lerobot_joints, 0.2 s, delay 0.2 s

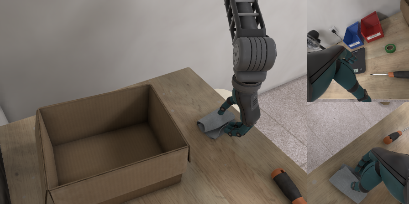R joints -10 70 -20 122 -119 73 131, 314 -374 41, -5 -51 -86, 8 85 -52, 30, tips 15 25 125, 21 70 125, 4 70 126, -12 70 122. L joints 17 -6 -52 122 -21 -113 41, 385 -53 224, 0 0 -100, -100 0 0, 96, tips 15 12 123, 21 -106 124, 4 -106 125, -13 -107 122. Torso joints 412. Base. Camera 844 -250 554, -59 -43 -68, -62 78 5
{"right_j1.pos": -10.2, "right_j2.pos": 70.0, "right_j3.pos": -20.0, "right_j4.pos": 121.6, "right_j5.pos": -119.1, "right_j6.pos": 72.6, "right_j7.pos": 131.5, "right_grip.pos": 31, "right_thumb_x.pos": 14.9, "right_thumb_y.pos": 24.6, "right_thumb_z.pos": 124.5, "right_index_x.pos": 21.0, "right_index_y.pos": 69.5, "right_index_z.pos": 125.4, "right_middle_x.pos": 4.2, "right_middle_y.pos": 69.9, "right_middle_z.pos": 125.7, "right_ring_x.pos": -12.3, "right_ring_y.pos": 69.8, "right_ring_z.pos": 121.7, "left_j1.pos": 17.0, "left_j2.pos": -5.9, "left_j3.pos": -52.2, "left_j4.pos": 122.4, "left_j5.pos": -20.9, "left_j6.pos": -112.8, "left_j7.pos": 41.4, "left_grip.pos": 100, "left_thumb_x.pos": 15.0, "left_thumb_y.pos": 12.0, "left_thumb_z.pos": 123.1, "left_index_x.pos": 21.1, "left_index_y.pos": -105.6, "left_index_z.pos": 124.2, "left_middle_x.pos": 4.0, "left_middle_y.pos": -106.2, "left_middle_z.pos": 125.3, "left_ring_x.pos": -12.6, "left_ring_y.pos": -106.9, "left_ring_z.pos": 121.5, "t1.pos": 412.0, "forward.pos": 0.0, "left.pos": 0.0, "turn_left.pos": 0.0}

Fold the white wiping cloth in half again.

{"right_j1.pos": -26.0, "right_j2.pos": 82.2, "right_j3.pos": -6.2, "right_j4.pos": 119.9, "right_j5.pos": -96.1, "right_j6.pos": 56.0, "right_j7.pos": 120.0, "right_grip.pos": 42, "right_thumb_x.pos": 15.0, "right_thumb_y.pos": 19.5, "right_thumb_z.pos": 124.4, "right_index_x.pos": 21.0, "right_index_y.pos": 74.8, "right_index_z.pos": 125.5, "right_middle_x.pos": 4.2, "right_middle_y.pos": 74.6, "right_middle_z.pos": 125.7, "right_ring_x.pos": -12.3, "right_ring_y.pos": 74.6, "right_ring_z.pos": 121.8, "left_j1.pos": 17.0, "left_j2.pos": -5.9, "left_j3.pos": -52.2, "left_j4.pos": 122.3, "left_j5.pos": -20.9, "left_j6.pos": -112.8, "left_j7.pos": 41.4, "left_grip.pos": 100, "left_thumb_x.pos": 15.0, "left_thumb_y.pos": 12.0, "left_thumb_z.pos": 123.1, "left_index_x.pos": 21.1, "left_index_y.pos": -105.6, "left_index_z.pos": 124.2, "left_middle_x.pos": 4.0, "left_middle_y.pos": -106.2, "left_middle_z.pos": 125.3, "left_ring_x.pos": -12.6, "left_ring_y.pos": -106.9, "left_ring_z.pos": 121.5, "t1.pos": 411.7, "forward.pos": 0.0, "left.pos": 0.0, "turn_left.pos": 0.0}
